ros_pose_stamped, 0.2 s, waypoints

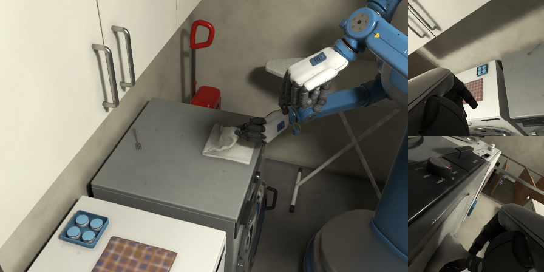R 545 -413 934, 69 -70 -19, 71 70 -1, 0, tips 22 56 175, 26 75 177, 9 64 89, -14 61 80, -31 59 73. L 599 -23 1317, 0 -1 -100, -94 35 0, 43, tips 21 -22 177, 21 -111 178, 8 -62 105, -14 -57 93, -30 -56 85. Camera 1300 740 2044, -35 -68 -64, -89 46 0
right_pose: {position: {x: 0.5448, y: -0.4131, z: 0.9338}, orientation: {x: 0.293, y: 0.713, z: -0.250, w: 0.586}}
right_gripper: {position: 0.0000}
right_thumb: {thumb_x: 0.0219, thumb_y: 0.0556, thumb_z: 0.1751}
right_index: {index_x: 0.0257, index_y: 0.0753, index_z: 0.1770}
right_middle: {middle_x: 0.0094, middle_y: 0.0639, middle_z: 0.0886}
right_ring: {ring_x: -0.0140, ring_y: 0.0611, ring_z: 0.0798}
right_little: {little_x: -0.0313, little_y: 0.0592, little_z: 0.0727}
left_pose: {position: {x: 0.5995, y: -0.0234, z: 1.3172}, orientation: {x: 0.572, y: -0.820, z: 0.003, w: 0.003}}
left_gripper: {position: 0.0435}
left_thumb: {thumb_x: 0.0211, thumb_y: -0.0216, thumb_z: 0.1766}
left_index: {index_x: 0.0210, index_y: -0.1109, index_z: 0.1780}
left_middle: {middle_x: 0.0084, middle_y: -0.0619, middle_z: 0.1051}
left_ring: {ring_x: -0.0143, ring_y: -0.0573, ring_z: 0.0935}
left_little: {little_x: -0.0302, little_y: -0.0555, little_z: 0.0848}

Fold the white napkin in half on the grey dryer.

right_pose: {position: {x: 0.5441, y: -0.4120, z: 0.9318}, orientation: {x: 0.292, y: 0.713, z: -0.251, w: 0.585}}
right_thumb: {thumb_x: 0.0238, thumb_y: 0.0786, thumb_z: 0.1661}
right_index: {index_x: 0.0278, index_y: 0.0532, index_z: 0.1670}
right_middle: {middle_x: 0.0094, middle_y: 0.0634, middle_z: 0.0894}
right_ring: {ring_x: -0.0142, ring_y: 0.0614, ring_z: 0.0794}
right_little: {little_x: -0.0303, little_y: 0.0591, little_z: 0.0736}
left_pose: {position: {x: 0.5994, y: -0.0233, z: 1.3173}, orientation: {x: 0.572, y: -0.821, z: 0.003, w: 0.003}}
left_thumb: {thumb_x: 0.0210, thumb_y: -0.0223, thumb_z: 0.1766}
left_index: {index_x: 0.0209, index_y: -0.1107, index_z: 0.1780}
left_middle: {middle_x: 0.0088, middle_y: -0.0615, middle_z: 0.1046}
left_ring: {ring_x: -0.0144, ring_y: -0.0578, ring_z: 0.0928}
left_little: {little_x: -0.0303, little_y: -0.0559, little_z: 0.0840}
